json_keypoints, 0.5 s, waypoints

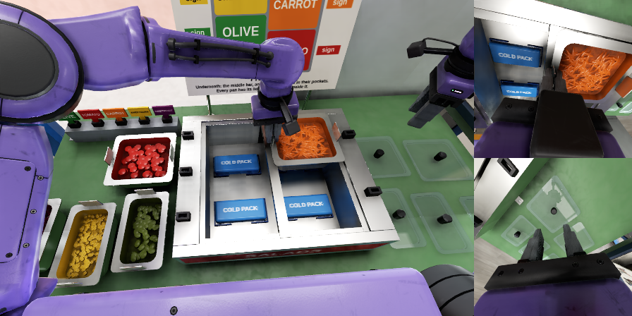R 449 -456 972, -1 0 -100, 87 -50 -1, 40. L 458 -119 912, 0 -9 -100, 0 -100 9, 7. Base. Head -4 58. Camera 120 -6 1357, 53 -4 -85, -7 -100 0
{"right": {"points": [450.1, -455.4, 1091.6, 422.9, -440.6, 971.7, 475.3, -470.8, 971.4]}, "left": {"points": [458.0, -108.2, 1031.2, 457.7, -132.8, 913.0, 457.6, -105.7, 910.5]}, "base": [0.0, 0.0, 0.000], "head": [-0.071, 1.012]}

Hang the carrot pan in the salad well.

{"right": {"points": [449.3, -455.2, 1092.1, 422.2, -440.4, 972.2, 474.6, -470.6, 971.9]}, "left": {"points": [456.7, -106.3, 1020.4, 456.5, -129.7, 902.3, 456.4, -109.9, 900.0]}, "head": [-0.071, 1.010]}
